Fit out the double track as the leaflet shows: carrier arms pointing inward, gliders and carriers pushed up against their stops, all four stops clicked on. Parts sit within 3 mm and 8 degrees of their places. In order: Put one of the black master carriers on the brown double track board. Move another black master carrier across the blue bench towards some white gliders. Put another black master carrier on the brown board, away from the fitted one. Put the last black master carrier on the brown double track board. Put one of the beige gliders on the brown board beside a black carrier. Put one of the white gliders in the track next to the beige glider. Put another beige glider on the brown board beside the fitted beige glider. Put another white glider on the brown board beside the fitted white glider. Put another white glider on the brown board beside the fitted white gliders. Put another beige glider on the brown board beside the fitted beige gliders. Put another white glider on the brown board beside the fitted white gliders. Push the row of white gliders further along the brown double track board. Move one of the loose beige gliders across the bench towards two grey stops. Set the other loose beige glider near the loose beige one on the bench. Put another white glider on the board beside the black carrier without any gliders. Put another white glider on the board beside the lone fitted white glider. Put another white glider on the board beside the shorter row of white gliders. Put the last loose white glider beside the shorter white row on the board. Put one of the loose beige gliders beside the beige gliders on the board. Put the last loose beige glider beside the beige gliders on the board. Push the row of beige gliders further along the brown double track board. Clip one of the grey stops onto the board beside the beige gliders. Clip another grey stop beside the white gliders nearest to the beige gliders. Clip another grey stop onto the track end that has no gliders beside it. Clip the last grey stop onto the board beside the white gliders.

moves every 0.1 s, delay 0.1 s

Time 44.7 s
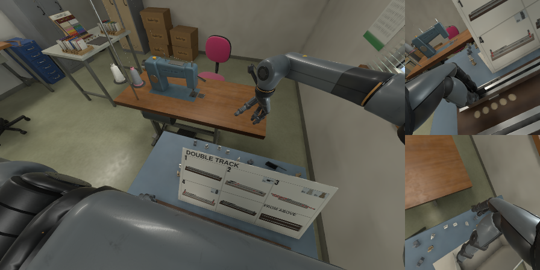C554 R552615356445583488583556505096t517487622i529606623m506607625r487540567e600541284 L444669275518598501475506403000t516463623i524447625m506446624r486457556e379559278

R538541481478558499500e505513497
R541538481478559497500e504510498
R542534481478558494500e504512496
R542528481478556492500e504511496
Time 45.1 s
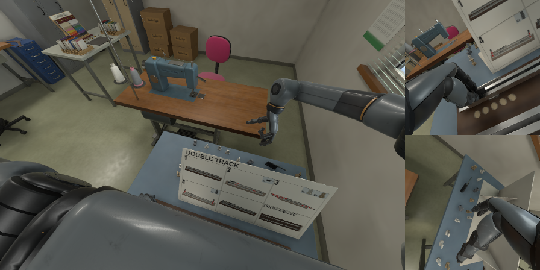C554 R570635346446583515541541419096t517487622i529606623m506607625r487540567e602548282 L444669275518598501475506403000t516463623i524447625m506446624r486457556e379559278

R541525481479553491500e504510496
R540521482480549490500e503509496
R537517483482545490500e504508496 Lt504482493i499512495
R534513485483542491500e504508495
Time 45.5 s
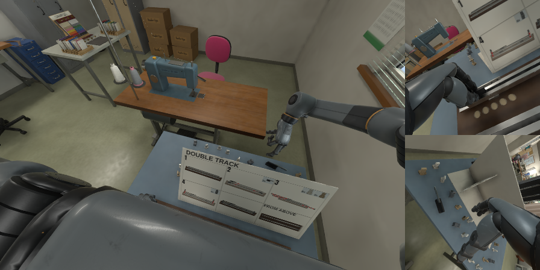C554 R585643338469593519480514403096t517487622i529606623m506607625r487540567e604551281 L444669275518598501475506403000t516463623i524447625m506446624r486457556e379559278

R530509487485536492500e503506496
R525507489487531493500e503506496
R520505491489525494500e502505496
R516504493492519495500e502503497 Lm500507497
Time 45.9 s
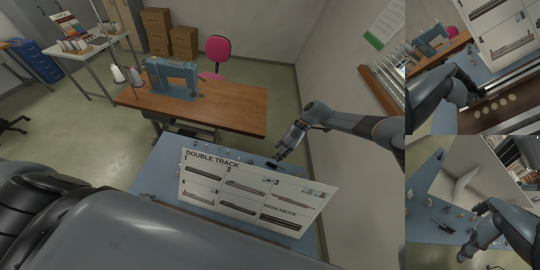C554 R598647332490599508432499427096t517487622i529606623m506607625r487540567e605554279 L444669275518598501475506403000t517463623i524447625m506446624r486457556e379559278

R511502496495513496500e502501498
R506501498497508498500e501501499
R503500499
hold
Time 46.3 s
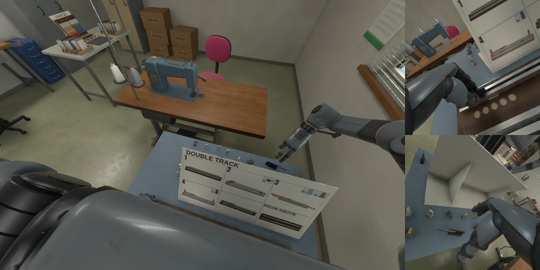C554 R603648330496600501417497444096t517487622i529606623m506607625r487540567e606555278 L444669275518598501475506403000t517463623i524447625m506446624r486457556e379558278

hold
hold
Rt500505502i499495501m500494500 Lt501490497i500506498m500504498
Rt500511502i499489501m500489500 Lt500501500i500501500m500501500
Rt500511502i499489501m500488500 Li500499500m500499500
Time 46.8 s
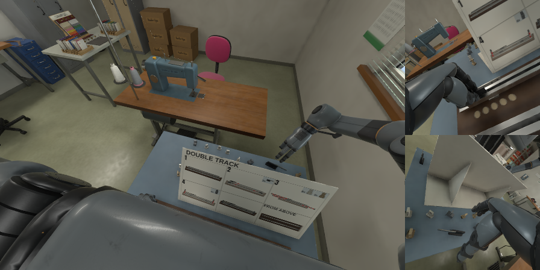C554 R603648329496600501417497444096t517488622i529605624m506606625r487540567e606555278 L444669275518598501475506403000t517463623i524447625m506446624r486457556e379559278

Rt500511500i499488500m500488500 Lt500501500i500498500m500498500
Rt500510500i499488500m500488500 Lt500501500i500498500m500497500
Rt500510500i499489500m500488500 Lt500502500i500497500m500497500
Rt500512500i499489500m500488500 Lt500509499i501489499m500492500r500501504
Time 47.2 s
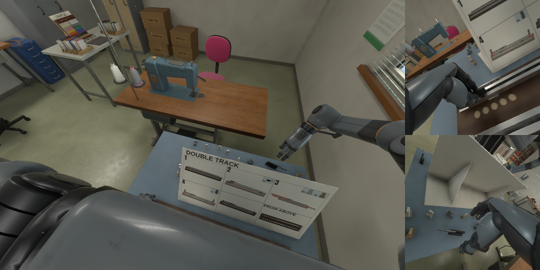C554 R603648329496600501417497444070t517503624i527588625m506590625r487540567e606555278 L444669275518598501475506403005t517466624i524445625m506444624r486457556e379559278

Rt500511500i499489500m500488500 Lt500512500i502483501m500488501r500501505
Rt500509500i499488500m500488500 Lt500509500i501488499r500501505
Rt500509500i499495500m500495500 Lt500503500m500494500r500501505
Rt500509500i500495500m500495500 Li500500499r500501505
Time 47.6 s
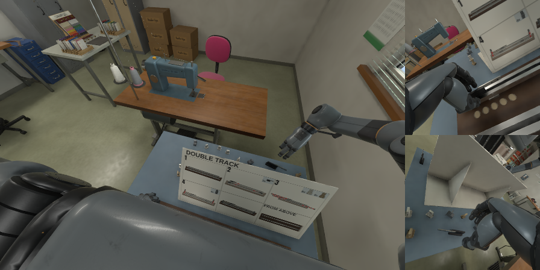C554 R603648329496600501417497444040t517516624i526573625m506573625r487540567e606555278 L444669275518598501475506403029t517476623i526430625m506432625r487458562e379559278

Rt500506499i500495499m500496499r500500499 Lr500501504
Rt500500499i500498500m500498500r500500499
Rt500503500i500498500m500499500r500500501
R498503500500498499500t501513498i500494499m500495499r500500498 L500494500
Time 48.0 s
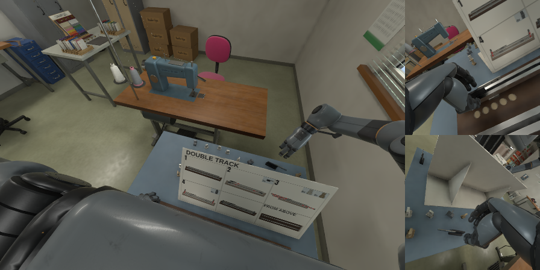C554 R603648329496600501417497444030t517523623i525569624m506569624r487540566e606555278 L444669275518598501475506403029t517476623i526430625m506431624r487459566e379559278

R495508500501494498500t500501500i500501500m500499500r500500501e498506502 L500483501
R490516500502488497500t499498500m500501500e495511503 L492473505499500502500
R485525499502482496500t499494501r500500501e489514507 L477467511499500506500
R482529500503480495500e487513508 L466470518499501508500
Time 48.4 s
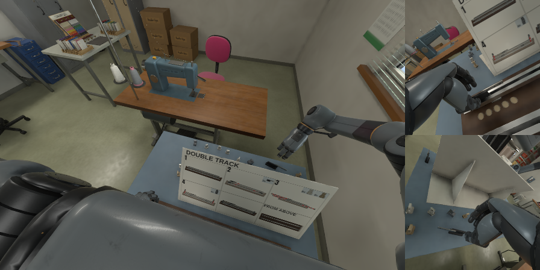C554 R601652329499600502423500436025t517526623i525568624m506568624r487540567e605558279 L443663276517599501475505403028t517476623i526430625m506431624r487460566e379551277

R483529500503482496500e486511508 L462481522498501509500
R487524500503487497500e489510507 L466490521498500508500
R493518500502493498500 L476494514499500506500
R499511499 L486496508500500504500
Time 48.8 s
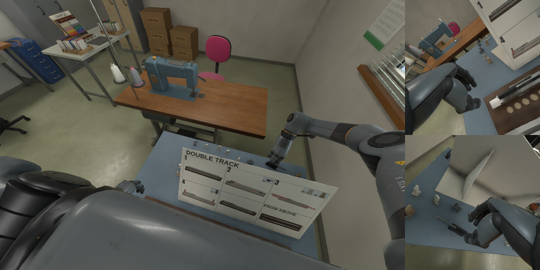C554 R595664329503600506442507419029t517524624i526570625m506570624r487540567e599563282 L428653284504600498474499403028t517476623i526430625m506431624r487460566e381528272

R500505499
hold
hold
hold
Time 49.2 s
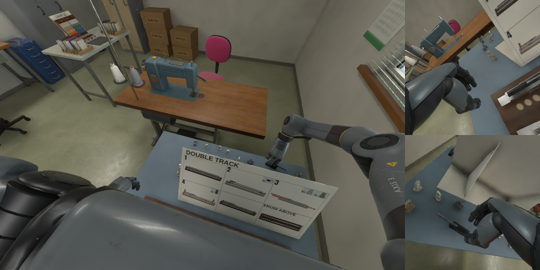C554 R594667329504600507443508418030t517524624i526570625m506570624r487540567e598565283 L424652286501600498474498403028t517476623i526430625m506431624r487460566e382525271

hold
R502506498
R504513495500499501500e499515496
R505519494
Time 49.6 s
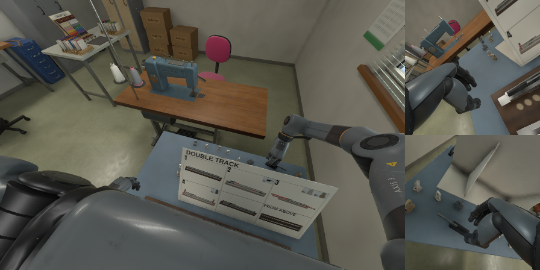C554 R595669328504600507443508418030t517524624i526570625m506570624r487540567e598568282 L424652286501600498474498403028t517476623i526430625m506431624r487460566e382525271

R505520494
R502516497
R501510499
R500505499
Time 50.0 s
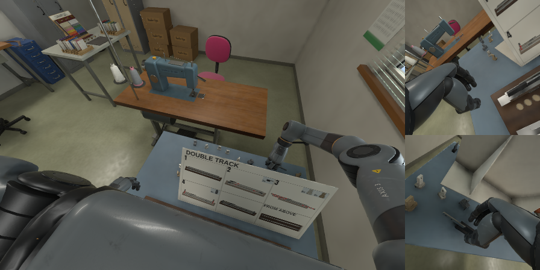C554 R596676327503600507444507418030t517524624i526570625m506570624r487540567e596574281 L424652286501600498474498403028t517476623i526430625m506431624r487460566e382525271

hold
R500500500
hold
hold
R500500500t500504500i500497500m500498500
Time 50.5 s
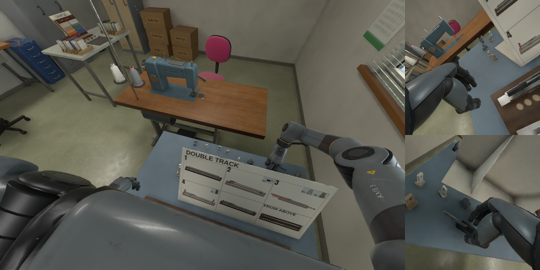C554 R596677326503600507444508418030t517524624i526570625m506570624r487540567e595575281 L424652286501600498474498403028t517476623i526430625m506431624r487460566e382526271

Rt500506500i500495500m500496500
Rm500496500
Rt500505500i500495500m500496500
Rt500504500i500495500m500496500
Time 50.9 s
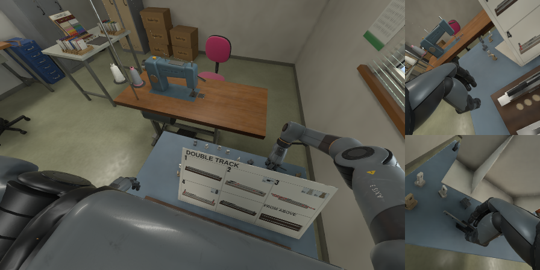C554 R596677326503600507444508418019t517530624i525565625m506565624r487540567e595575281 L424652286501600498474498403028t517476623i526430625m506431624r487460566e382526271

Rt500504500i500495500m500496500
Rt500504500i499495500m500495500
Rt500504500i499495500m500495500
Rt500504500i499494500m500495500
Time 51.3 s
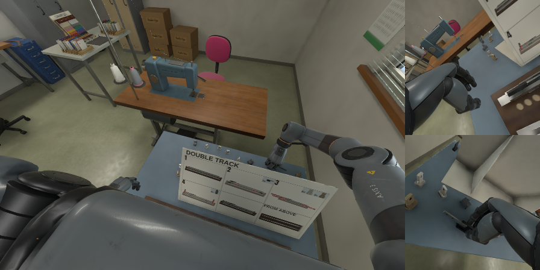C554 R596677326503600507444508418010t517534624i525559625m506561624r487540567e595575281 L424652286501600498474498403028t517476623i526430625m506431624r487460566e382526271

Rt500505500i499494500m500495500
Rt500505500i499494500m500495500
Rt500500499i500499499m500498500
Rt501508497i500495497m500498498r500500499
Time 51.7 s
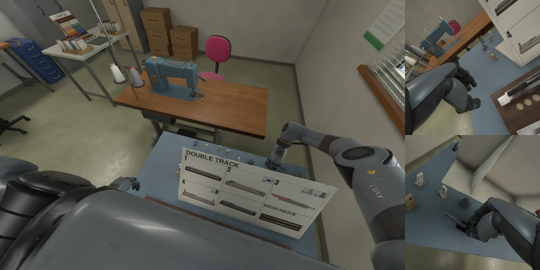C554 R596677327503600507444508418003t516536624i524555626m506556625r487540567e595575281 L424652286501600498474498403028t517476623i526430625m506431624r487460566e382526272

Rt502515495i499493497m500495497r500500497
R500499500t503520493i499490496m500493496
R500490500r500500497
R500479501t502518493m500492496r500500497
